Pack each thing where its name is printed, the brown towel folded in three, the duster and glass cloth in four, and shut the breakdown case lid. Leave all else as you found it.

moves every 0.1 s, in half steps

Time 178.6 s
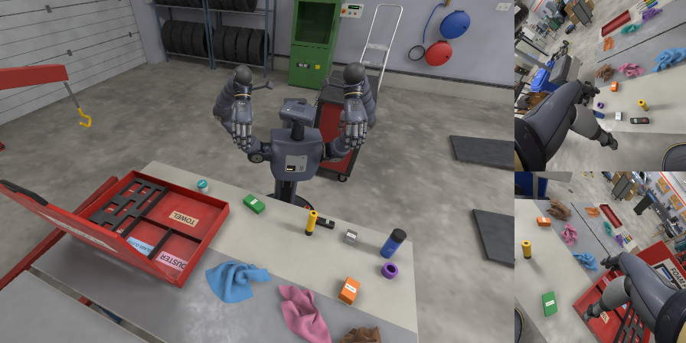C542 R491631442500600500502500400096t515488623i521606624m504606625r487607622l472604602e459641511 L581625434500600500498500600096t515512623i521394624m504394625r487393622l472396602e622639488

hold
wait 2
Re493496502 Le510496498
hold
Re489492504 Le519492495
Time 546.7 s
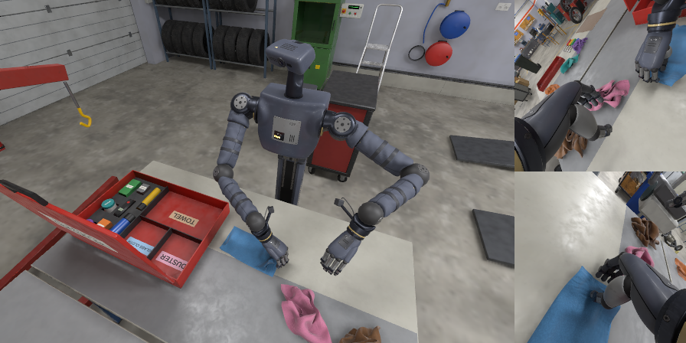C542 R522737376495600503588506452031t515524624i521570625m504570625r487570622l472572609e462689452 L568700353499600500579501561049t515485625i521421626m504421626r487420622l472418610e651656415

R501480498t500495500i500504500m500504500r500504500l500505500
R500478500i500503500m500503500r500503500
R500478500t500497500l500503500
R503478500t500498500i500502500m500502500r500502500
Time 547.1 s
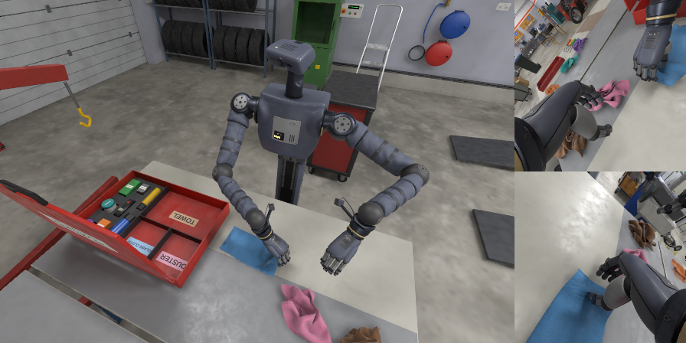C542 R523733376495600503588506452038t515520624i521574625m504574625r487574622l472576609e462688451 L568700353499600500579501561049t515485625i521421626m504421626r487420622l472418610e651656415

R503482500
R500488500
hold
hold
hold
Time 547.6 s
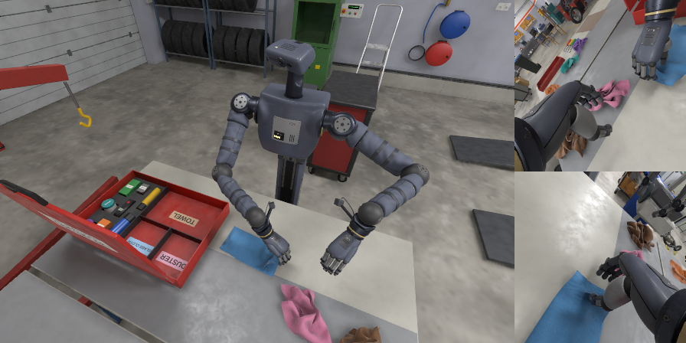C542 R523730376495600503588506452040t515520624i521574625m504574625r487575622l472576609e461687451 L568700353499600500579501561049t515485625i521421626m504421626r487420622l472418610e651656415

R494498501t500501500i500499500m500499500r500499500l500499500
R486498501t500504500i500496500m500496500r500495500l500496500
R472498503i500498500m500499500
R462500505t501509498i500496499m500498499r500495500l500495500
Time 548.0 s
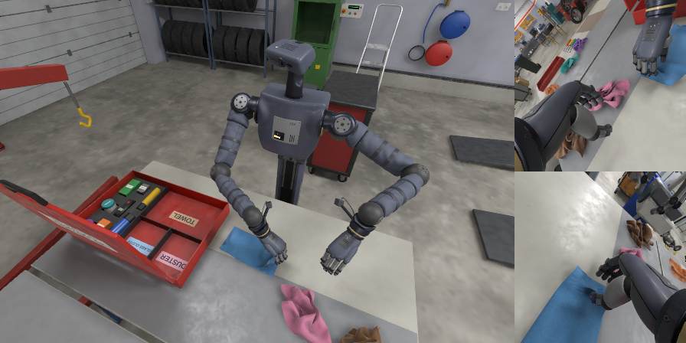C542 R519730376495600503588506452034t515523624i521572625m504572625r487570622l472573609e459687451 L568700353499600500579501561049t515485625i521421626m504421626r487420622l472418610e651655415

R457502506t500504500i500495500m500495500r500496500l500495500
R458506504500500497500t500503500m500496500r500495500l500495500
R463516501499498494500t500501501i500496501m500496501r500496500l500496500
R470524502499496492500t500503500i500495500m500495500r500495500l500495500
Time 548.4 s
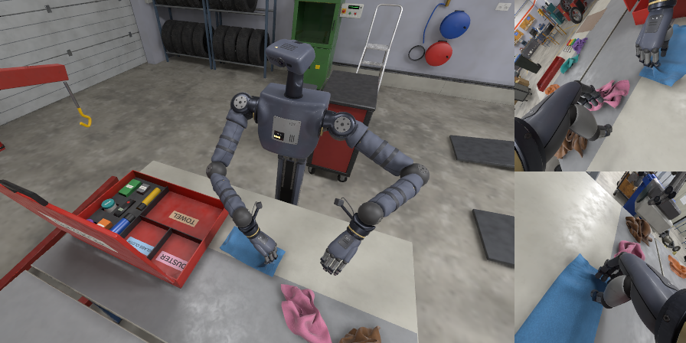C542 R510733377498600502588503453024t515528624i521566626m504567625r487565622l472567609e454688455 L567700353499600500579501561049t515485625i521421626m504421626r487420622l472418610e651655415

R474524500499496489500t500503500i500494500m500495500
R477522500499496492500t500504500i500495500m500495500r500497500l501497500
R483518502499498494500i500497500m500496500
R490512502t500501500m500499500
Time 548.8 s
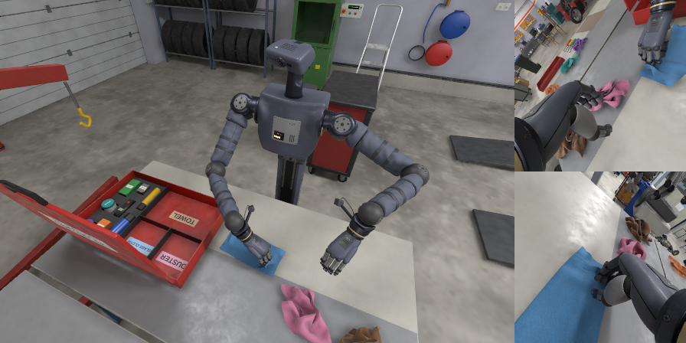C542 R506737377504600502589498455015t515531624i521561626m504562625r487561622l473563609e453690458 L567700353499600500579501561049t515485625i521421626m504421626r487420622l472418610e651655415

R494504501500500497500t500506498i500495498m500498499r500494500l500494500
Rt500502500i500500499m500499500r501500500l499500500
R500500500t500504499i500497499m500498499r501495500l500495500
Rt501509498i500496499m500497499r500503500l500503500
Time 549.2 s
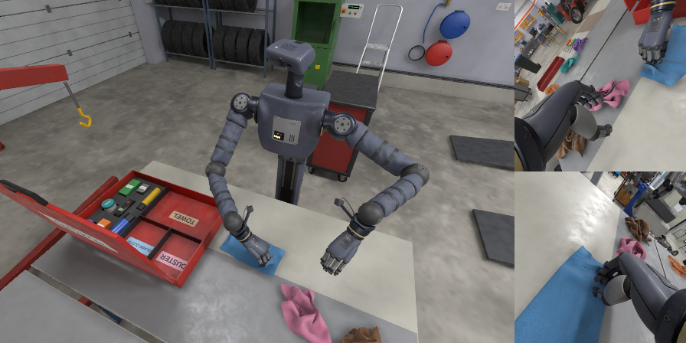C542 R506737377505600502589496455010t515535624i521558624m504560625r488559622l472561609e452690458 L568700353499600500579501561049t515485625i521421626m504421626r487420622l472418610e651655415

Rt501514495i500493498m500496498
R502502501t499496501i500504501m500501501
R502506501t499491503
R500510500500498500500
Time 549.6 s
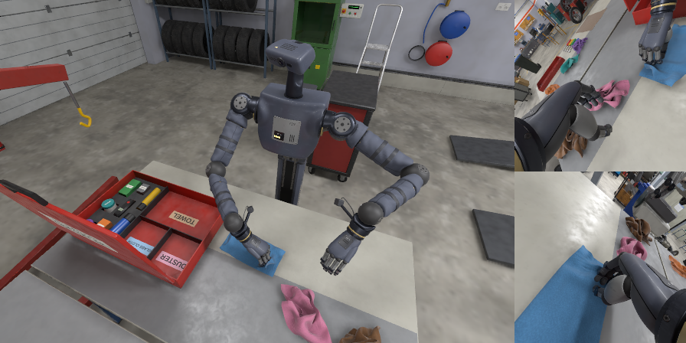C542 R506738377505600502589497455009t515535624i521559625m504560625r487561622l472563609e453690458 L568700353499600500579501561049t515485625i521421626m504421626r487420622l472418610e651655415

R501510498
R501508498
R500508500
R499506502
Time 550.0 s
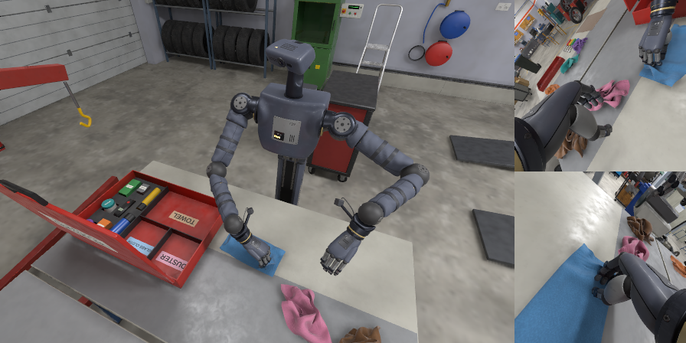C542 R506740377505600502590497456012t515533624i521560625m504560625r487561622l472563609e453691458 L568700353499600500579501561049t515485625i521421626m504421626r487420622l472418610e651656415

R499504502
R500504500
R500504500
R500504500
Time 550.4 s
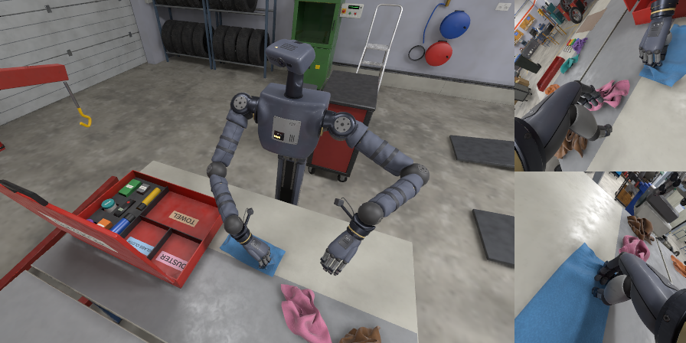C542 R506741377505600502590497456012t515533624i521560625m504560625r487561622l472563609e454691458 L568700353499600500579501561049t515485625i521421626m504421626r487420622l472418610e651656415

R500504500
R500504500
R499504502
R499504502
R500506500
R500508500
R500500500
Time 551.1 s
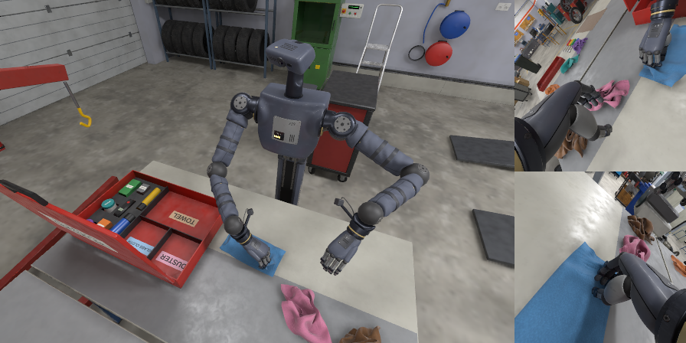C542 R506742377505600501590496456012t515533624i521560625m504560625r487561622l472563609e454691458 L568700353499600499579501561049t515485625i521421626m504421626r487420622l472418610e651655415

hold
hold
hold
hold
hold
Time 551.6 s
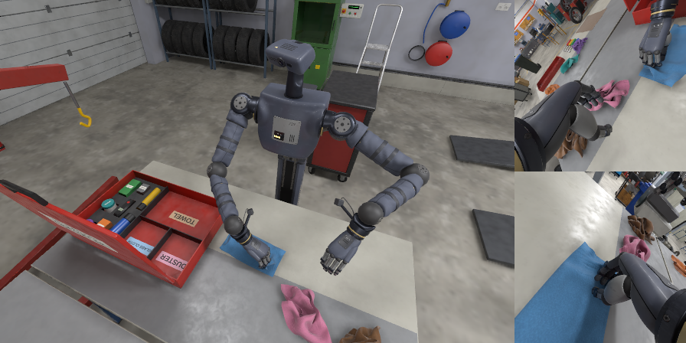C542 R506741377505600502590497456012t515533624i521560625m504560625r487561622l472563609e454691458 L568700353499600500579501561049t515485625i521421626m504421626r487420622l472418610e651656415

Rt500495500i500505500m500505500r500504500l500505500
R504502498t500494500
R508502496t500492500i500505500m500505500r500505500l500505500
R511500496t500489500i500506500m500506500r500506500l500506500
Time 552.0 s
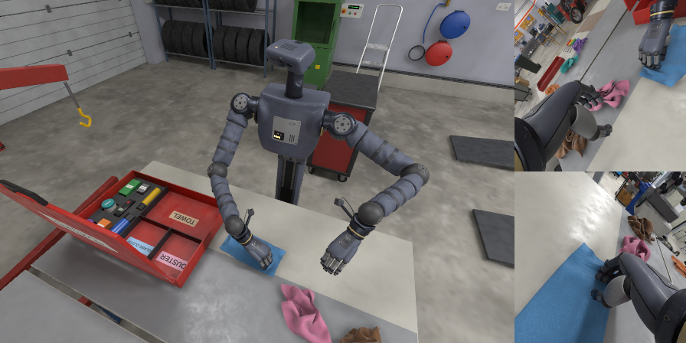C542 R507741377505600502590497456021t515529624i521565625m504564625r487565622l472568609e455691458 L568700353499600500579501561049t515485625i521421626m504421626r487420622l472418610e651655415

R511500496t500490500m500506500r500506500
R509502495t500487499i500508500m500508500r500508500l500507500
R508502496i500505500
R508500496t500487499i500508500m500509500r500508500l500508500
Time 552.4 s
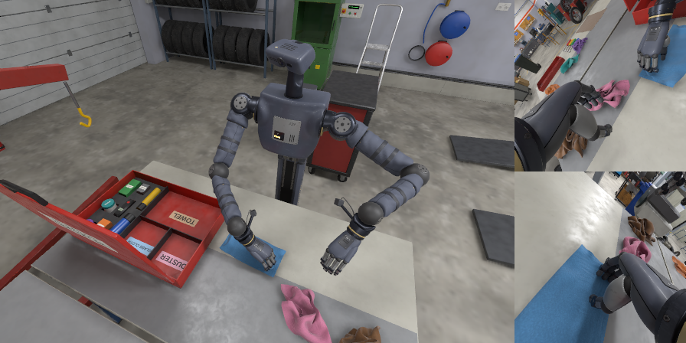C542 R509742376505600502590497456042t515516623i521574625m504573625r487574622l472576609e456691456 L568700353499600500579501561049t515485625i521421626m504421626r487420622l472418610e651655415

R509500495t500489500i500506500m500508500r500508500
R511500493t500487500i500509500m500513500r500512499l500509500
R509500495t500490500i500508500m500512500r500510499l500507500
R509500495t500488500i500509501m500515500r500512499l500508499
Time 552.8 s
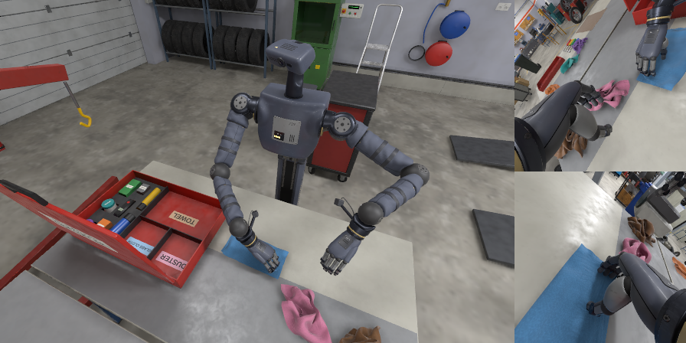C542 R511742375505600502590497456067t515503623i521584625m504586625r487586621l472587610e458690455 L568700353499600500579501561049t515485625i521421626m504421626r487420622l472418610e651655415

R509500495t501490499i500507500m500514499r501511500l501506499
R509500495t501490499i500507500m500514499r500507500l500507498
R509500495t500494500i500508500m500513499r500505501l500507497
R511500496t500500501i500508500m500504501r500504501l500506497
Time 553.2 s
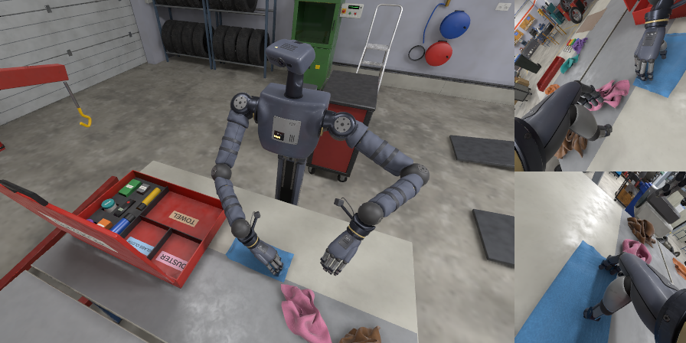C542 R513742373505600502590497456090t515492623i521593626m504601624r488596621l472594607e460690454 L567700353499600500579501561049t515485625i521421626m504421626r487420622l472418610e651656415

R510500498t500501502i500507500r500505500l500506497
R508502496t500500501m500499501r500506500l500507497
R508502496i500504500
hold
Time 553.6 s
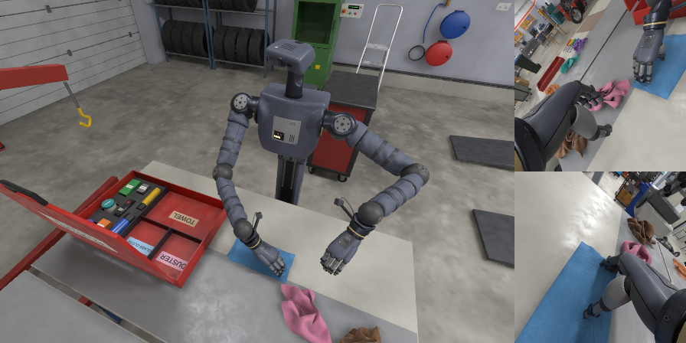C542 R515742373505600502590497456096t515491624i521601626m504602625r488602622l473600604e461690453 L568700353499600499579501561049t515485625i521421626m504421626r487420622l472418610e651655415

hold
hold
R500500500
R500496500t500502500i500499500m500499500r500500499l500499500
R500490500t500506501m500498500r500496500l500496502
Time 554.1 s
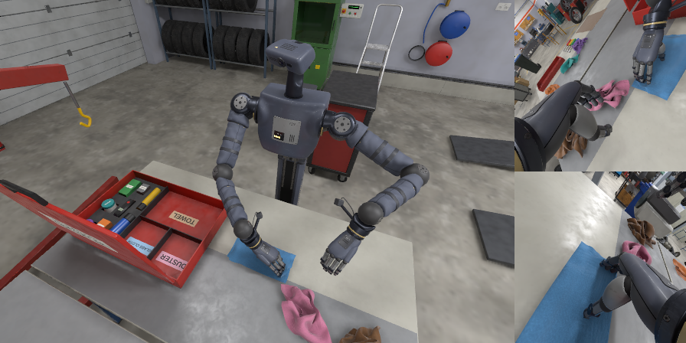C542 R515741373505600502590497456094t515493624i521601626m504602625r488602621l473601604e461690453 L568700353499600500579501561049t515485625i521421626m504421626r487420622l472418610e651656415

R500486500t500512502i500497501m500496500r500495500
R499482504t500518502i500493502m500494500r500495500l500497502
R495482509499500502500t500500499i500496499m500497500r500498500l500502499
R489484514t500496499i500501499m500500501r500498500l500498501
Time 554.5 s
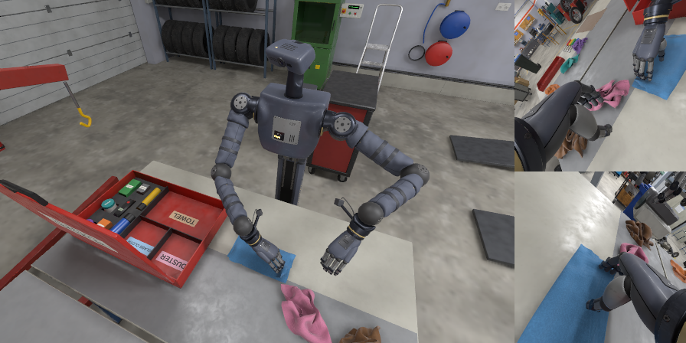C542 R515737374504600501590497456078t515503625i521595627m504597625r488597622l472598605e460689453 L568700353499600500579501561049t515485625i521421626m504421626r487420622l472418610e651656415

R483486517499500502500t500500499i500500499m500498500r500496500l500496502
R482486519497500503500t500499499i500497499m500496500r500498500l500497501
R482488522t500503500i500498500m500499500r500498500l500498501
R484490523497500503500t500499500i500499500m500497500r500498500l500499501
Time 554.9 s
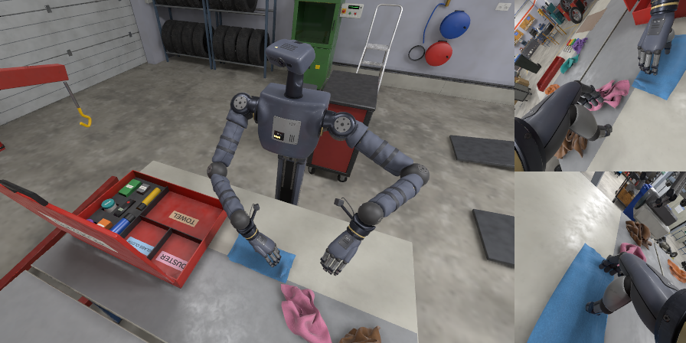C542 R511735377502600500590498456077t515502625i521594625m504595625r488594622l473593608e454690457 L567700353499600500579501561049t515485625i521421626m504421626r487420622l472418610e651655415

R484490520t500502500i500499500m500499500r500497500
R489492514499500502500t500508500i500495500m500497500l500499500
R494496508t500501500m500497500
Rt500505500m500497500
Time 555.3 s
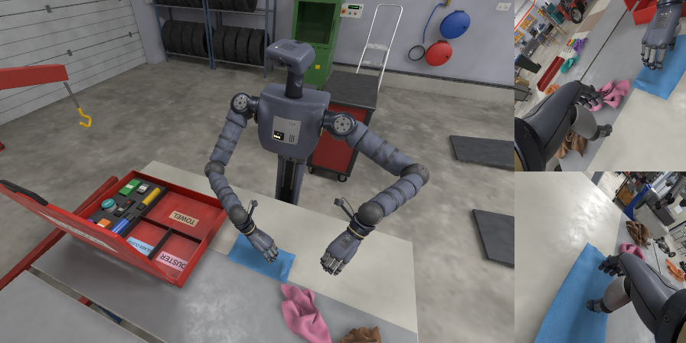C542 R509733381501600498589498455070t515506625i521591626m504591625r488591622l473592608e451691460 L567700353499600500579501561049t515485625i521421626m504421626r487420622l472418610e651655415

R499498502t500496500
hold
hold
R497504497
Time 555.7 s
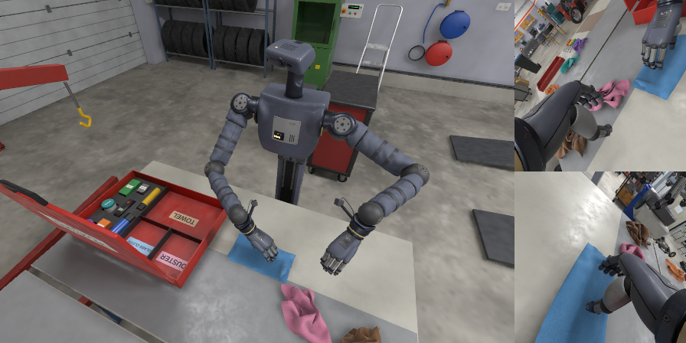C542 R509733381501600499589498455072t515504625i521590626m504590625r488591622l473592608e451691460 L568700353499600500579501561049t515485625i521421626m504421626r487420622l472418610e651655415

R494510498502498501500
R491516498502496501500
R490520497499494502500
R491518498499494502500
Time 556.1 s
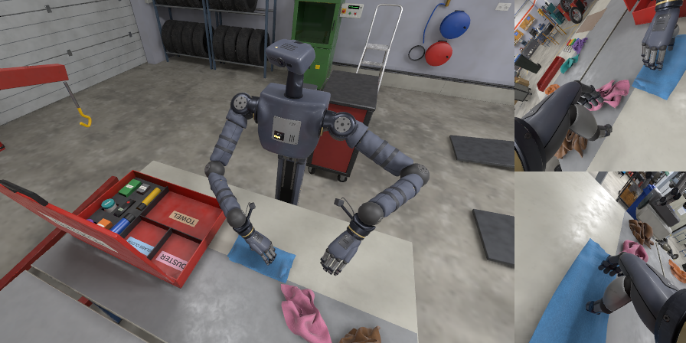C542 R507737380500600499591499458072t515503625i521590626m504590625r488591622l473592608e451691460 L568700353499600500579501561049t515485625i521421626m504421626r487420622l472418610e651656415

R493512499500496500500
hold
R500502500
hold
hold
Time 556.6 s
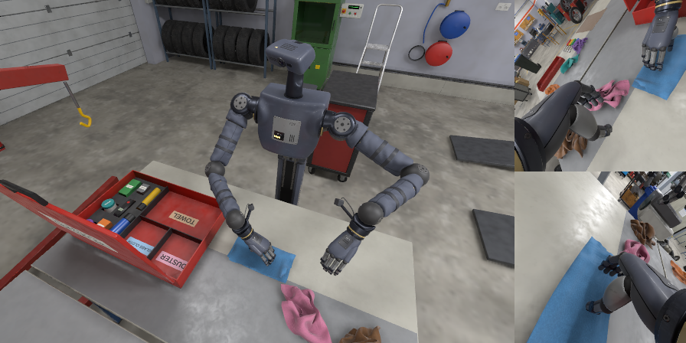C542 R506738380500600499591499459072t515503625i521590626m504590625r488591622l473592608e451691460 L568700353499600500579501561049t515485625i521421626m504421626r487420622l472418610e651655415

hold
R500502500
R500506500
R499508502
R500508503500498500500
